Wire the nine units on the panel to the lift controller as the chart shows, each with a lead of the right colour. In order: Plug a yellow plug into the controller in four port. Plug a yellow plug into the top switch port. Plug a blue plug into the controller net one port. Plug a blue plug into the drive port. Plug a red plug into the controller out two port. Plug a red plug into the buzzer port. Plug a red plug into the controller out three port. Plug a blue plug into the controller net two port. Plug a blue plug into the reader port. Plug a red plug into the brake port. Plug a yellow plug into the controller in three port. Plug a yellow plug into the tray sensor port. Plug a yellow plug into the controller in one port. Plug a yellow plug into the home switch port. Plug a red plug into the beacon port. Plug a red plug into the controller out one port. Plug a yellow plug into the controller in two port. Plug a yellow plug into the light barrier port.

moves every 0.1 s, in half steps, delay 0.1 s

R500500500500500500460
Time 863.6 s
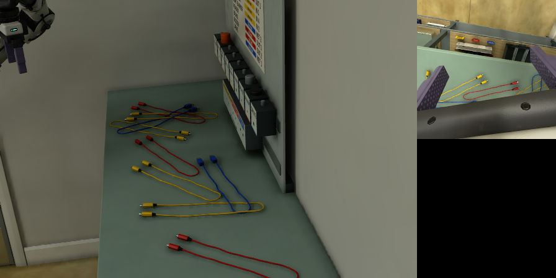C526 R357623637500600500449500586110e353606718

R504500503500498500460
R510500506499494503460
R519500514497488504500
R529502523497482506460
R541504532493474508460
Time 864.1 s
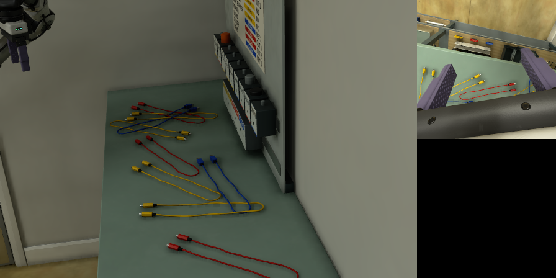C526 R361623640497600499443500582073e352607720

R555504540491466509460
R569508549488458511469
R580512556485452513500
R590522562483446514500
R597532567482440513500
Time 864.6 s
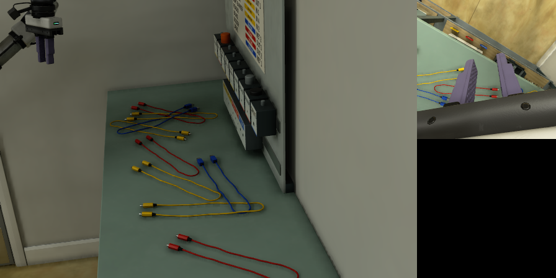C526 R379626653490598484416500555028e350615731

R600540568478438510500
R600546568476438507500
R601552569477440504500
R603558573476440502500
R604564575477438499500
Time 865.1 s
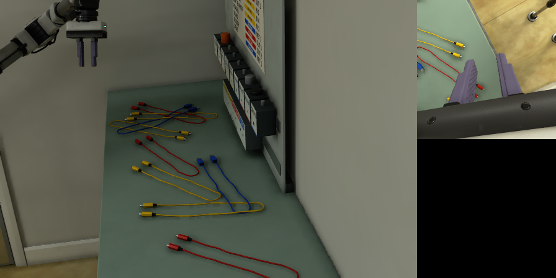C526 R407640673500591459400499498028e345628744

R604568575475438496500
R605576576475438493500
R606586578476438490500
R603598577480438488500
R598608573481438486500
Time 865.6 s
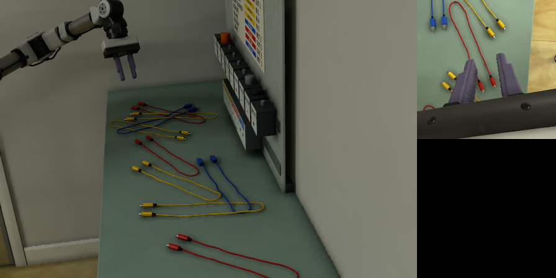C526 R433662693532580450416499446028e338645755

R596610570481440483500
R593606567483444482500
R583594561486450483500
R571584549489456485500
R556574538493464488500
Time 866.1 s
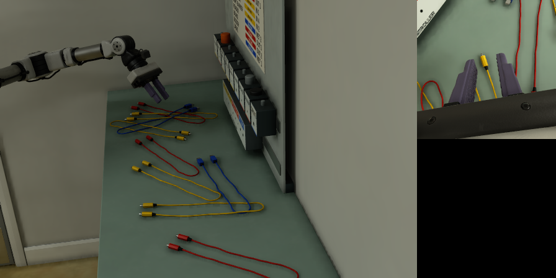C526 R453685708560569460445499417028e333662758

R543568528496472489500
R530566520497482490500
R518568511499488494500
R507560505
R504542500
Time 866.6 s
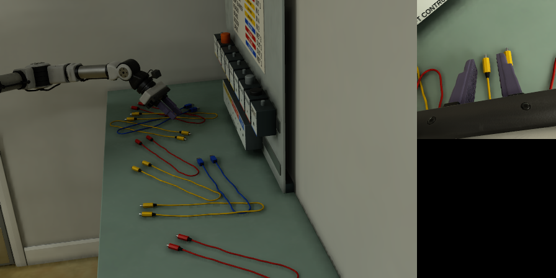C526 R460703713570564468458500409028e332671757

R502522499
R501510497
R500502500
hold
hold
hold
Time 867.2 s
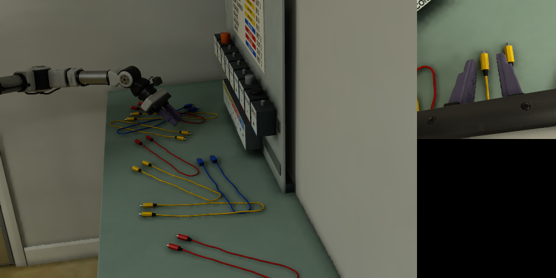C526 R460705713570564468458500409028e332673757

R509508500500504500500
R520516498500508500500
R527528494500508500500
R527532494500508500500
R519534496
R511530499
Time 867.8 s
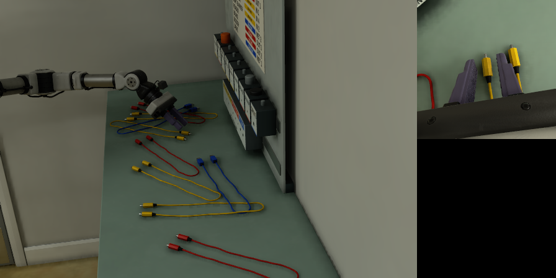C526 R465711712567564464453500412028e338677752

R504524500
R502518499
R502512499
R500508500
R500506500
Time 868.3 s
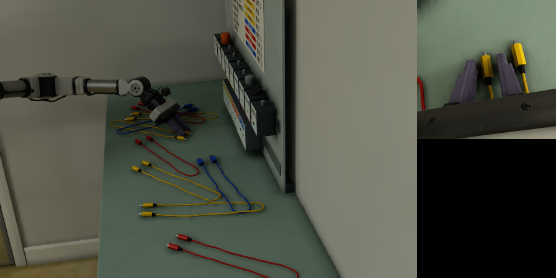C526 R466715712568564464453500412027e338679752

hold
hold
hold
R499504498501500502472
hold
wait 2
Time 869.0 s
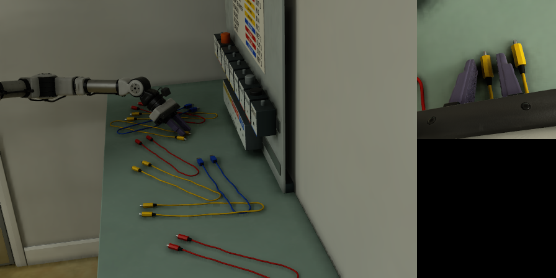C526 R466715712567564464453500412017e338679752

R501504502500500500500
hold
hold
hold
R501488502
R501466502
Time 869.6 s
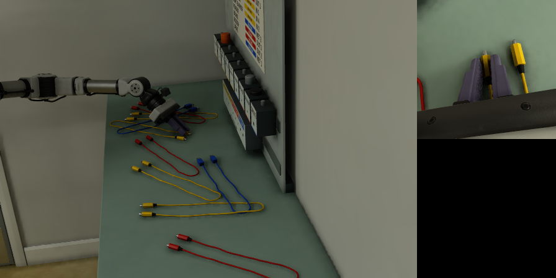C526 R466715712567564464453500412013e338678752

R502432503500498500500
R507414505500492500500
R536414514500474500500
R568428524500452500500
R599458534500434500500
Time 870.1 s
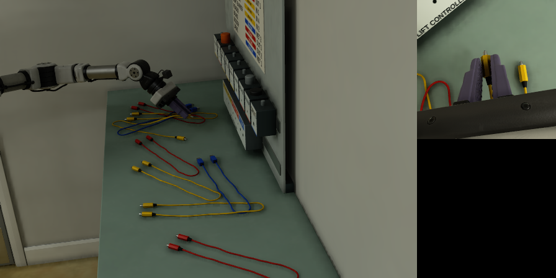C526 R475695716574565480474499403013e343665751

R613490538502430499500
R608518533501444497500
R591534527501462497500
R561532519502478499500
R535524510
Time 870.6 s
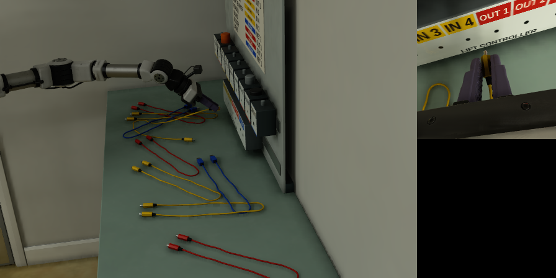C526 R497700722576565508511500401013e362661730

R516512505
hold
hold
R500502500
R500502504
R502500520500498500500
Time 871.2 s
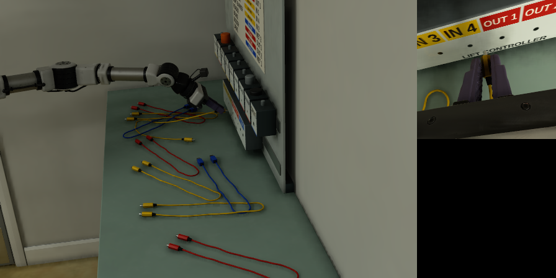C526 R499701723576564508511500401013e364662727

R502500533499494498500
R504500528
R507502512
R511500503
R512500500
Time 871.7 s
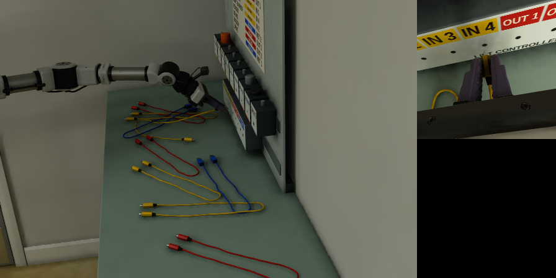C526 R500701728576564510513500401013e365662726

R513498502
R512498500
R509500500
R508500502
hold
